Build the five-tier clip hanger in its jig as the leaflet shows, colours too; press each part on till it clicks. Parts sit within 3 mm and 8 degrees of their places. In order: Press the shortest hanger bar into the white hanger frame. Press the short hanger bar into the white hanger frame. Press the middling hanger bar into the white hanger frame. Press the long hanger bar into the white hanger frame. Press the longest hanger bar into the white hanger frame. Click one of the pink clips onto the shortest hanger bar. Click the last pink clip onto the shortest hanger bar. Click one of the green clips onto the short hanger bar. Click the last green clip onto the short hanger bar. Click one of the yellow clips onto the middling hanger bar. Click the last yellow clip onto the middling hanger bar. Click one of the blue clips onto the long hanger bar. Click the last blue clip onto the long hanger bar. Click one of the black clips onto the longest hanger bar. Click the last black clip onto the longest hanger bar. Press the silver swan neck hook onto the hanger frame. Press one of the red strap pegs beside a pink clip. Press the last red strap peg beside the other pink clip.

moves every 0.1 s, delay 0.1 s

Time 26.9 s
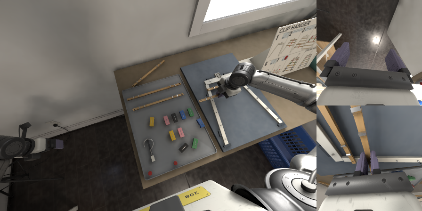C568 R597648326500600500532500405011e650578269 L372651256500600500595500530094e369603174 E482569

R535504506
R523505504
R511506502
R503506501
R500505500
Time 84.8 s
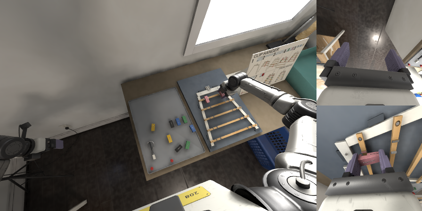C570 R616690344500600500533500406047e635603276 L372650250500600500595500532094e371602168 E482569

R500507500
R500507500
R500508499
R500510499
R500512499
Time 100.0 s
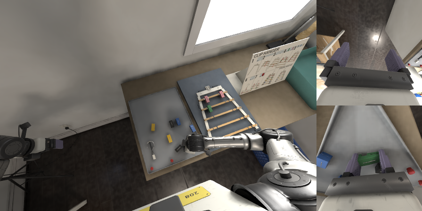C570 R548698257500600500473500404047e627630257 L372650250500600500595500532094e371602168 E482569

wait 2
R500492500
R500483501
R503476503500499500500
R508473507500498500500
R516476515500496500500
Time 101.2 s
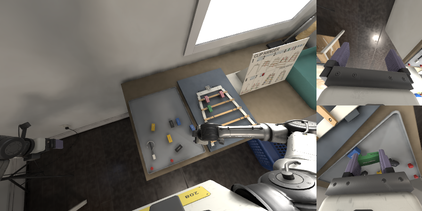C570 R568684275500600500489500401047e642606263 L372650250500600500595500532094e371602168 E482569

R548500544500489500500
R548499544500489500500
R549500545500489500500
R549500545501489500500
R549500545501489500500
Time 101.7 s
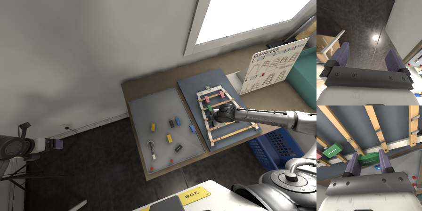C570 R593684299499600500508500400047e649589263 L372650250500600500595500532094e371602168 E482569

R548500544500489499500
R548500544500489499500
R547500543501489500500
R543502539501490500500
R537504533500491500500
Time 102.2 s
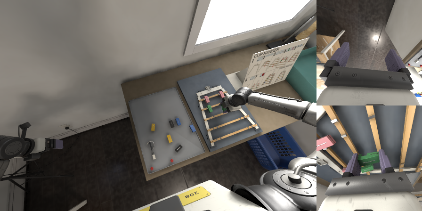C570 R615684320499600500525500403047e648587265 L372650250500600500595500532094e371602168 E482569

R525508524500494499500
R515510515500496499500
R506510506
R502507501
R500505500
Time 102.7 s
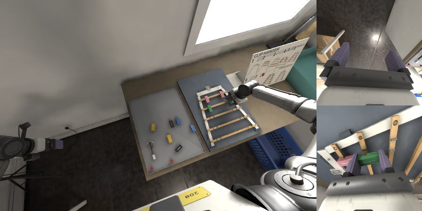C570 R625688329500600500533500406047e646592267 L372650250500600500595500532094e371602168 E482569

R500503500
R500502500
R500501499
hold
hold
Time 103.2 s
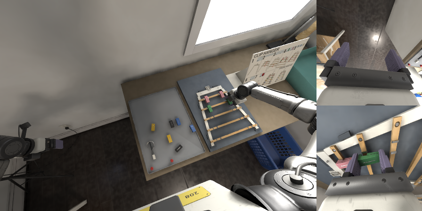C570 R625689329500600500533500406047e645593267 L372650250500600500595500532094e371602168 E482569

hold
R500501500
R499501500
R499503500
R499505500
R500507500
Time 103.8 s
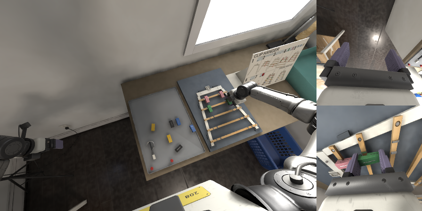C570 R625690329500600500533500406047e645594268 L372650250500600500595500532094e371602168 E482569

R500508500
R500508500e497502503
R500508500
R500510499500500500500
R500512499
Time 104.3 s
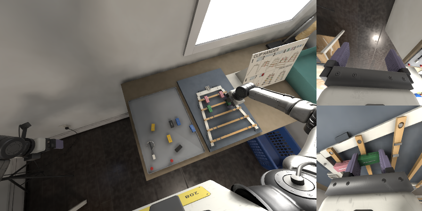C570 R625693329500600500533500406047e644595268 L372650250500600500595500532094e371602168 E482569

R500512499
hold
hold
R500506499
R500500499
R500498499
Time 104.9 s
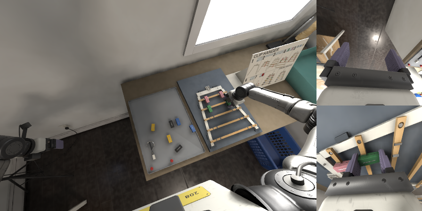C570 R625693329500600500533500406047e644595268 L372650250500600500595500532094e371603168 E482569

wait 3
R500499500
hold
hold
R500500500500500500507
R500501500500500500510
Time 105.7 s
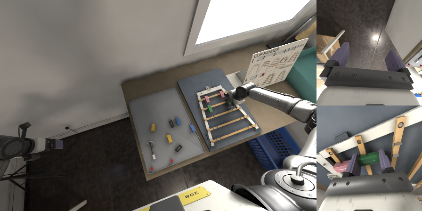C570 R625692329500600500533500406047e644594268 L372650250500600500595500532094e371602168 E482569

R500501500500500500509
hold
hold
hold
hold
hold
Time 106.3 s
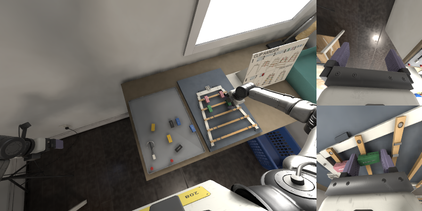C570 R625693329500600500533500406056e644595268 L372650250500600500595500532094e371602168 E482569

hold
R500493499
R499486499
R494483496
R485485492500500500504
R471490484
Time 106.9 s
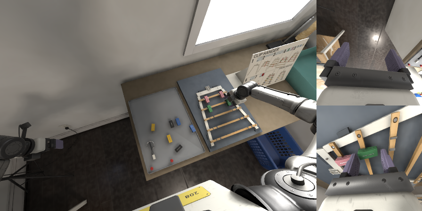C570 R621686326500600500533500406056e646590267 L372650250500600500595500532094e371602168 E482569

R460495477
R451499471
R446501469
R444501468
R445501468
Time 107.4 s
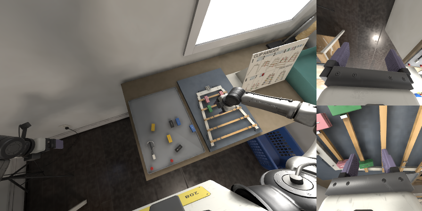C570 R595685311501600500533500406060e646592267 L372650250500600500595500532094e371602168 E482569

R445501467
R444501467
R444500468
R444500468
R445501468e476533509
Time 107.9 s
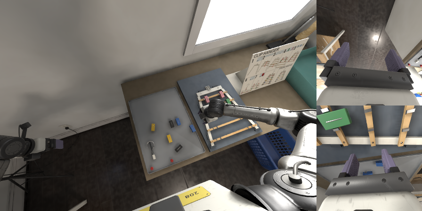C570 R569685295500600500533500406060e638606269 L372650250500600500595500532094e371602168 E482569

R445501468e471535510
R444501469
R444501468
R445501467
R446502468
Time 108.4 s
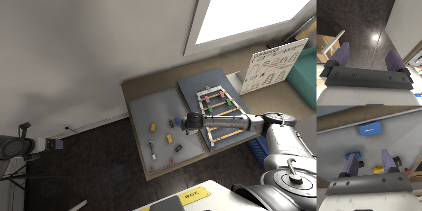C570 R540686278500600500533500406060e620626273 L372650250500600500595500532094e371602168 E482569

R450503471
R456506475
R469509482
R481511488
R491510494
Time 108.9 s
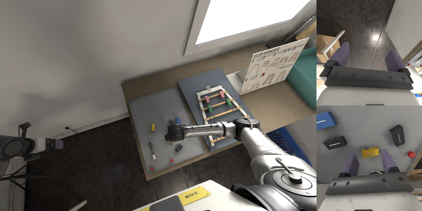C570 R520689267500600500533500406060e602639271 L372650250500600500595500532094e371602168 E482569

R497509498
R500506500
hold
hold
hold
R501505500
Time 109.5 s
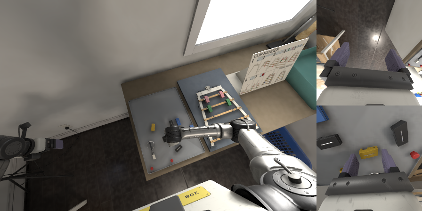C570 R519692266500600500533500406060e601640271 L372650250500600500595500532094e371602168 E482569

R501510501
R501513500500499500500
R500512500500499501487
R500509500
R500505500
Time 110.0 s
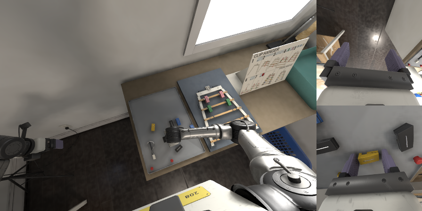C570 R520698266500600500534500406060e601641269 L372650250500600500595500532094e371602168 E482569

hold
R499501500
R500501500500500500485
hold
hold
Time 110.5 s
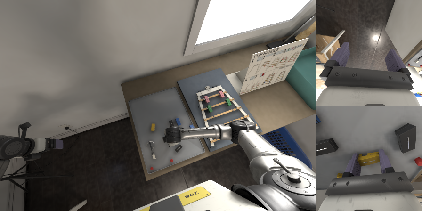C570 R520698266499600500534500406047e601641269 L372650250500600500595500532094e371602168 E482569

hold
R500492500
R501483501
R504475503
R509473505
R520476508
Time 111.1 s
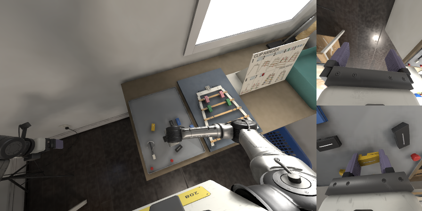C570 R521690267499600500534500406047e603638271 L372650250500600500595500532094e371602168 E482569

R532482513
R547490520
R557496525
R561499526
R561500526
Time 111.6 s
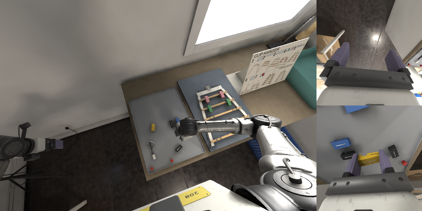C570 R545684278499600500534500406047e626622271 L372650250500600500595500532094e371602168 E482569

R561500526
R561500527
R561500527
R560501526500501499500
R555502524
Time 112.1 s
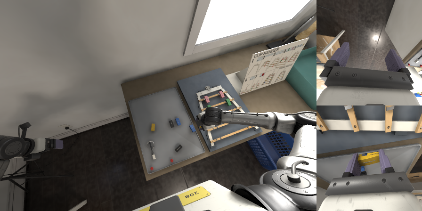C570 R574684290500600500534500406047e644598266 L372650250500600500595500532094e371602168 E482569

R547504521
R534507515501500500500
R521509509
R510509504
R503508501
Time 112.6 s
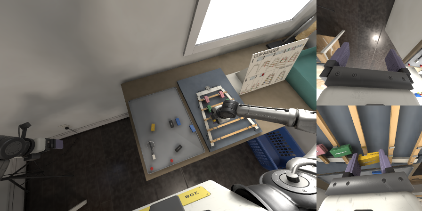C570 R593687299500600500533500406047e648591264 L372650250500600500595500532094e371602168 E482569

R500506500
hold
R500501500
R500501500
hold
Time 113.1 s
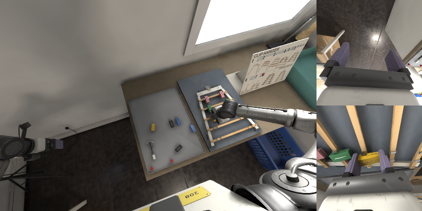C570 R593689299500600501533500406047e647593264 L372650250500600500595500532094e371602168 E482569

hold
hold
R499500500
R499501500
R499503500
R499505499
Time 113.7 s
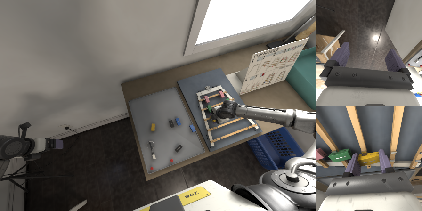C570 R593690299500600501533500406047e647593264 L372650250500600500595500532094e371602168 E482569

R499507499
R500508500
R500508500
R500507500
R500510500
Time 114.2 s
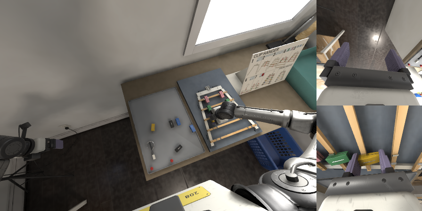C570 R593693299500600501533501406047e646595264 L372650250500600500595500532094e371602168 E482569

R500511500499500500500
R500512499
hold
hold
R499505499
R499500499
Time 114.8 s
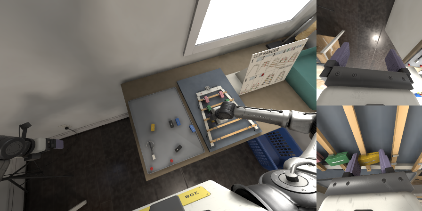C570 R593693299500600500533500406047e646595264 L372650250500600500595500532094e371603168 E482569

R499498500
hold
R499498500
hold
hold
hold
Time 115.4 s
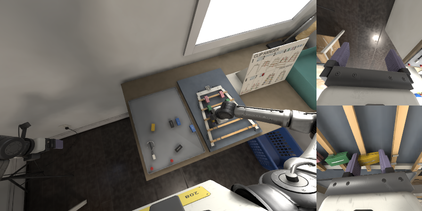C570 R593692299500600500533500406047e646595264 L372650250500600500595500532094e371602168 E482569

hold
R499499500500500500507
R499500500500500500510
R499500500500500500509
hold
hold
R500500500
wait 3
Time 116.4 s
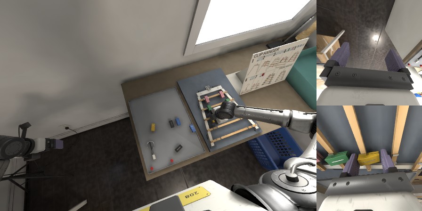C570 R593692299500600500533500406056e646595264 L372650250500600500595500532094e371602168 E482569

R500493500
R500486500500499500500
R495483500501495500500
R487486498500490500504
R478491497500483500500
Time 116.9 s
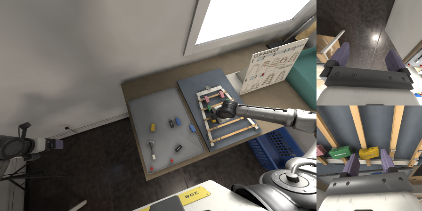C570 R590686298500600500540500408056e647592264 L372650250500600500595500532094e371602168 E482569

R471495496500477500500
R464498495500472500500e487517513
R459500495500468500500
R456500495500466500500
R456500494500466500500
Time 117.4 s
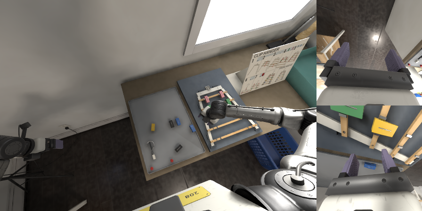C570 R569685296500600500583500445060e640601271 L372650250500600500595500532094e371602168 E482569

R457501494500466500500
R457501494500466500500
R457500494500466500500
R457500494500466500500
R457501494500466500500
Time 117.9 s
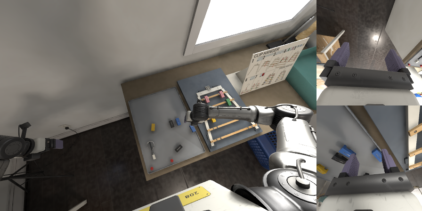C570 R547685292500600500600500504060e626613280 L372650250500600500595500532094e371602168 E482569

R457501495500466500500
R457500495500466500500
R457500494500466501500
R457500494500466500500
R457500494500466500500
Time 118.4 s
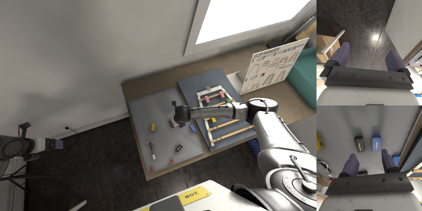C570 R527685289500600500583500556060e606620289 L372650250500600500595500532094e371602168 E482569

R457500495500466500500
R458500494500466500500
R457501494500466500500
R457502494500466501500
R461504495500469501500
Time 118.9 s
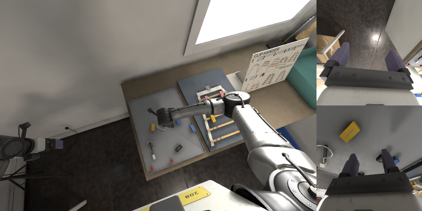C570 R504686286500600500535500594060e583622298 L372650250500600500595500532094e371602168 E482569

R467505496500473500500
R475508497500480500500
R483510498500487500500
R492510498500494500500
R498508499500498500500
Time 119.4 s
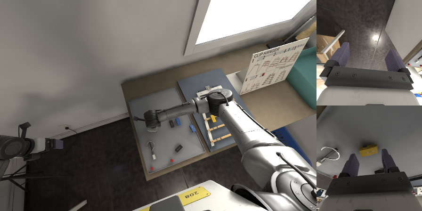C570 R493690285500600500503500600060e570622299 L372650250500600500595500532094e371602168 E482569

R500505500
R500503500
R500501500
hold
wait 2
R501505500
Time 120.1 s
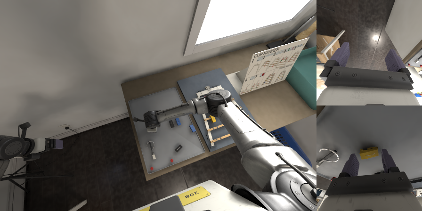C570 R493692285500600500503500600060e570623299 L372650250500600500595500532094e371602168 E482569

R502510500
R502513500
R500512500500500501487
R499510500
R500506500500500500500
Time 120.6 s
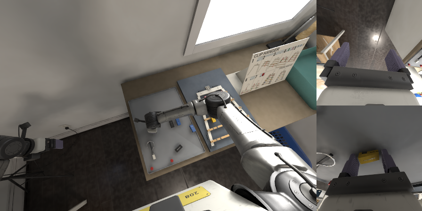C570 R493697285499600500503500600054e570625297 L372650250500600500595500532094e371602168 E482569

hold
hold
R500501500500500500490
R500501500500500500490
R500501500500500500490
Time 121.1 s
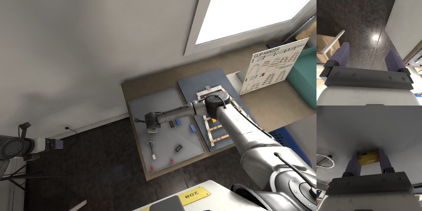C570 R493698285500600500503500600047e569625297 L372650250500600500595500532094e371602168 E482569

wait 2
R500493500
R501484500
R504475501500502500500
R509472502500506500500
R520475504500512500500
R533482506500518500500
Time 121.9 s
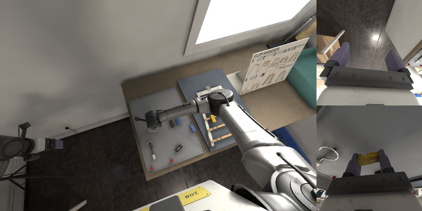C570 R497686286499600500511500599047e575620300 L372650250500600500595500532094e371602168 E482569

R549490509499526499500
R559496511499532499500
R563499512500535500500
R563500512500536500500
R563501513500536500500
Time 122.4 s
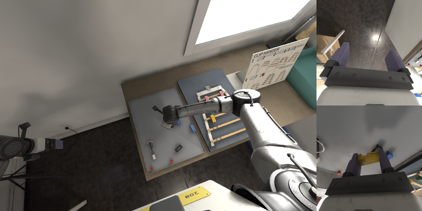C570 R523683291499600500557500582047e605616294 L372650250500600500595500532094e371602168 E482569

R563501513500536500500
R563500512500535500500
R563500512500535499500
R563501512500535499500
R563501512500535500500
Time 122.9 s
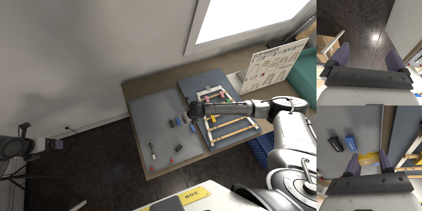C570 R559684298500600500597500525047e631604280 L372650250500600500595500532094e371602168 E482569

R564500512500535500500
R564500513500535500500
R563500513500535500500
R562500512500536500500
R563500512500536500500
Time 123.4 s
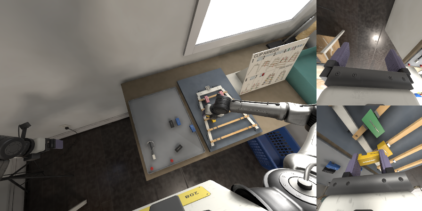C570 R588684304500600500595500468047e646589268 L372650250500600500595500532094e371602168 E482569

R563500512500535500500
R563500513500535500500
R562501512500535500500
R557502511500532500500
R549504509500527499500
